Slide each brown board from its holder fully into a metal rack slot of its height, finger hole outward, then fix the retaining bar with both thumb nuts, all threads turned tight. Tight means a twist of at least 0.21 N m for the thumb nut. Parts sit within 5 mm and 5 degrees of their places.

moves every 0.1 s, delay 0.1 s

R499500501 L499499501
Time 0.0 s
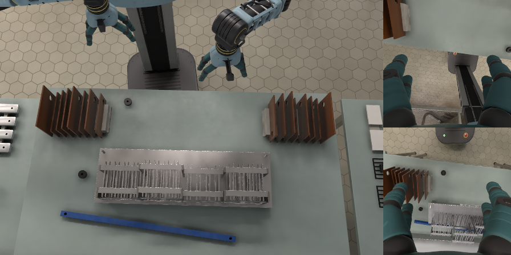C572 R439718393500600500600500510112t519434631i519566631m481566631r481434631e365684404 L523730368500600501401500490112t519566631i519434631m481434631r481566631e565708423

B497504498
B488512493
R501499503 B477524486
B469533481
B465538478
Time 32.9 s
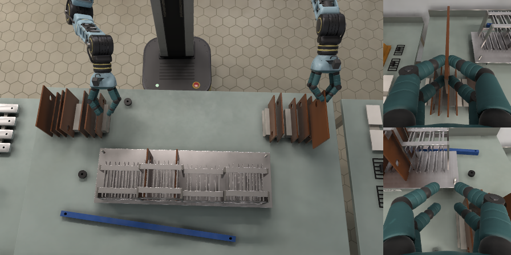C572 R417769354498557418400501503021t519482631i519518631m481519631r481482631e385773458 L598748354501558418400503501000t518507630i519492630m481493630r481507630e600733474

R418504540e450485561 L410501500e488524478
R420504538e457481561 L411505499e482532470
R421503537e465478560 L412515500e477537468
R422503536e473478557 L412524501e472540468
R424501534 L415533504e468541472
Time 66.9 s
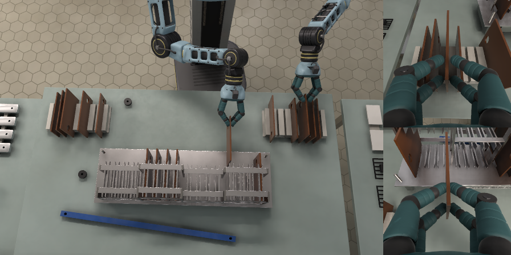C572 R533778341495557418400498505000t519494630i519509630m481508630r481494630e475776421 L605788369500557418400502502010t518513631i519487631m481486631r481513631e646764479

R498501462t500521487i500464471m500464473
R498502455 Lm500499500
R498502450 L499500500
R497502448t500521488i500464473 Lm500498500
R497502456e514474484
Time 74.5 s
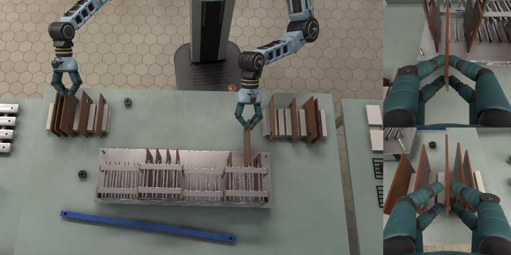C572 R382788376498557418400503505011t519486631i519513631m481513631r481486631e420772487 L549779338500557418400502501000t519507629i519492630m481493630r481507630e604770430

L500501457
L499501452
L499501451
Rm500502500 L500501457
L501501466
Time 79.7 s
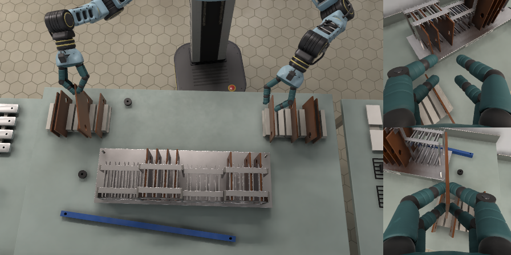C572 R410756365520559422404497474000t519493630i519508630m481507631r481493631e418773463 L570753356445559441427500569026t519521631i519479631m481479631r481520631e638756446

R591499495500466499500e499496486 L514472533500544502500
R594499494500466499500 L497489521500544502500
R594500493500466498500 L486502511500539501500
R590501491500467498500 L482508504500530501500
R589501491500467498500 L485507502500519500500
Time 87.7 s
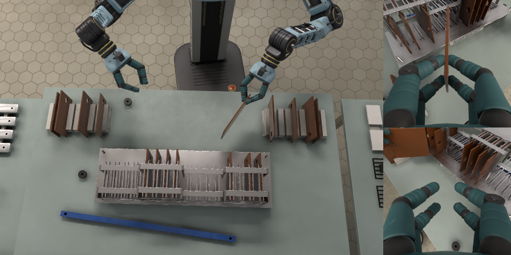C572 R448751368555557439425501434021t519481631i519519631m481518631r481481631e419773460 L545767359463559428411500546000t519506630i519492631m481492631r481507631e621769438

R416502519501537501500 L486521490498461499500
R417503518501537501500 L491519490498471498500
R421504516501536501500 L496513494498481498500
R426504514500534501500 L500507497
R437503511500529501500
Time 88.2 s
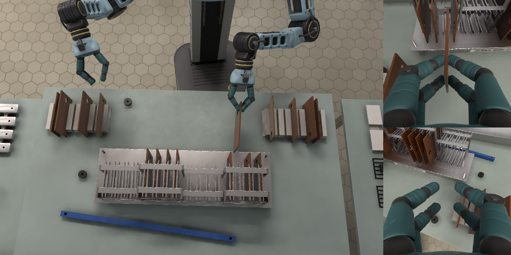C572 R413752374519558420402501478021t519481631i519519631m481518631r481481631e421776468 L542774355498558418400501504000t519506630i519492631m481492631r481507631e605773434

R453502510500522501500
R470501507501515501500
R485501505
hold
hold
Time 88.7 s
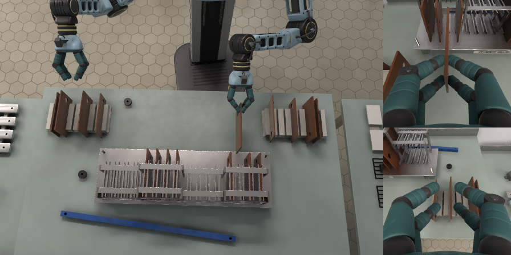C572 R397753377498558419400501503021t519481631i519519631m481518631r481481631e421777470 L542775355500557418400502502000t519506630i519492631m481492631r481507631e604773434

Lt500478487i500536472m500536472
hold
hold
hold
hold
R502498501 L502499501
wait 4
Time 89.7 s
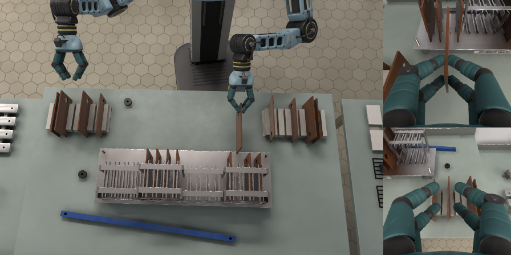C572 R397753377497558419400500504021t519481631i519519631m481518631r481481631e421776470 L542775354500558418400502502000t519506630i519492631m481492631r481507631e604773434

L500502494
L499505487
L499508478500499500500e493495493
L499509473e491493491
L499507471e491492490
L500503472499500500500
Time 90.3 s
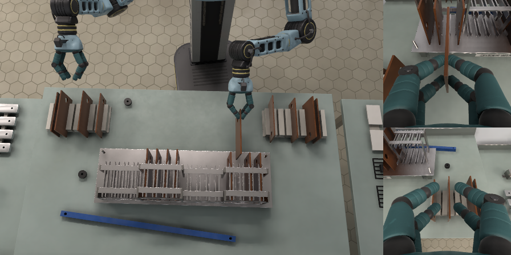C572 R397753377497558419400500504021t519481631i519519631m481518631r481481631e421777470 L541778347501558418400502501000t519506630i519492631m481492631r481507631e601771431

L501501474
L501500474
L501500472
L501500470
L500500464
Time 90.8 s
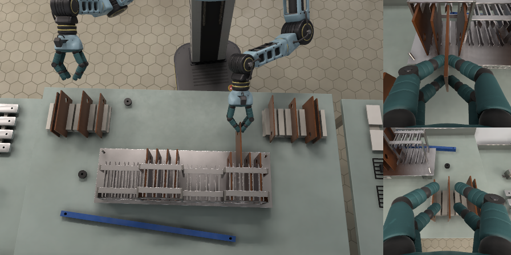C572 R397753377497558419400500504021t519481631i519519631m481518631r481481631e421777470 L541778335501557418400503501000t519506630i519492631m481492631r481507631e597768427

L499500458e479479484
L499500455e475475483
L499500457e474473484
L500499464
L500499473
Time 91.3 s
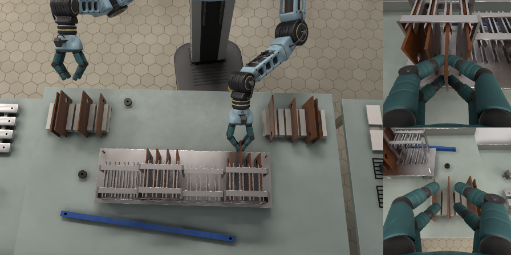C572 R397753377497558419400500504021t519481631i519519631m481518631r481481631e421777470 L540779318501557418400503501000t519506630i519492631m481492631r481507631e588759421

L501499480
L501499486t500478488m500537471
L501500491
hold
hold
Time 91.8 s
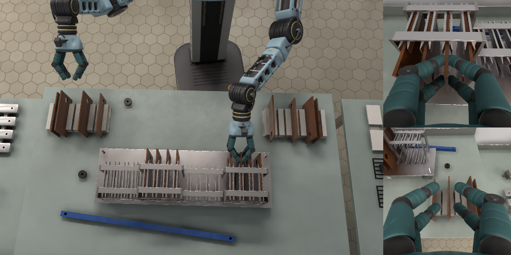C572 R397753377497558419400500504021t519481631i519519631m481518631r481481631e421777470 L540778311501557418400502501000t519506630i519492631m481493631r481507631e583755419

hold
R501500500
hold
Lt500489495i500521489m500521488r500480489
Lt500501500i500501500m500501500r500501500
Lt500502500i500498500m500498500r500502500
Lt500504500i500496500m500496500r500504500
Lt500510500i500491499m500491499r500510499
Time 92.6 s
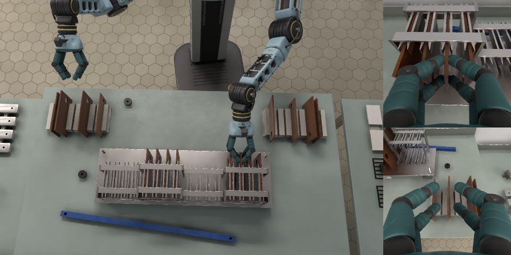C572 R397753377497558419400500503021t519481631i519519631m481518631r481481631e421777470 L541778311500557418400502501002t519508630i519490631m481490631r481509631e583754419

Lt500512501i500490500m500490500r500510500
Lt500514501i500489500m500493500
Lt500513502i500488501m500492501r500509502
Lt499513502i500488501m500491501r500509502
Lt499513503i500487502m500490502r500509502
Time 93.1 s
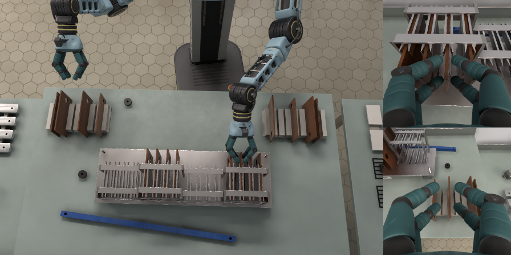C572 R397753377497558419400500503021t519481631i519519631m481518631r481481631e421777470 L541778310500557418400502501013t519515629i519485629m481487630r481514630e583754419

L500502504t499513503i500487503m500490502r500510502
L500502511t499513503i500487503m500489503r500511502
L501499526500501501500t499508502i500494502m500493502r500507502
L505494545501501502500t500498500i500502500m500505499r500496499
L513483559501502502500t500492498i500512497m500516495r500483495e545528517
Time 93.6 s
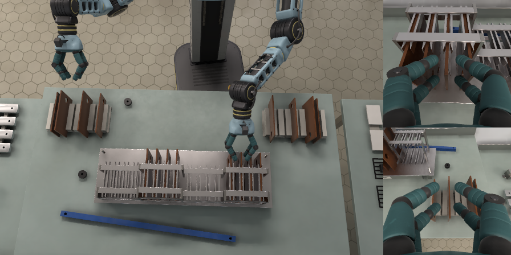C572 R397754376497558419400500503021t519481631i519519631m481518631r481481631e421777470 L541777315500557418400501501024t519520631i519479630m481478631r481522631e589759422

L525469563t500485494i500522492m500525490r500475490e550520517
L537461565t500486495i500521492m500521491r500479491e553513518
L545462568t500506503i500492503m500489504r500511504e554510522
L549466571e554508526
L551471573t500509503i500487505e554506531
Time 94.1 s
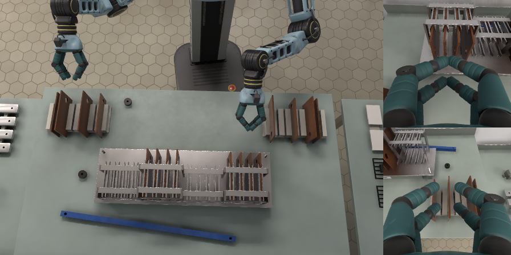C572 R397753377498558419400501503021t519481631i519519631m481518631r481481631e421777470 L552764340497557418400499503005t519512629i519491628m481490628r481509628e610766430

L551476572e552504535
L551479569e549500537
L545484559m500499500e543498535
L535489545
L523493529
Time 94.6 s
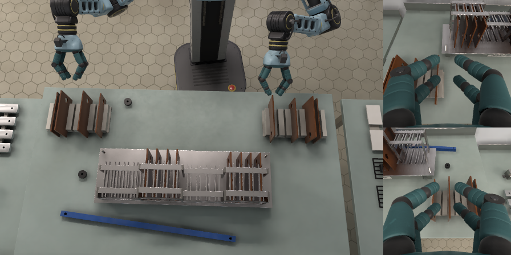C572 R397753377498558419400500503021t519481631i519519631m481518631r481481631e421777470 L571755367497557418400499503020t519518631i519482631m481481631r481518631e630767445

L513497516
hold
hold
hold
hold
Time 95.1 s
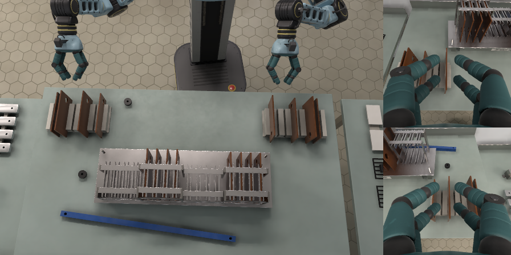C572 R397753377497558419400500503021t519481631i519519631m481518631r481481631e421777470 L575755372498558418400500503020t519518631i519482631m481481631r481518631e632767448

R500506502t500505500i500495500m500496500r500505500
R499516501499500500500 L501499501
R498532501499500499500t500504499i500496499m500495499r500505499
R498546500t500510496i500486495m500485494r500514494
R498557501500501498500t500501500i500499500m500499500r500501500e526520519
R498562502t500498501r500498501e528519520
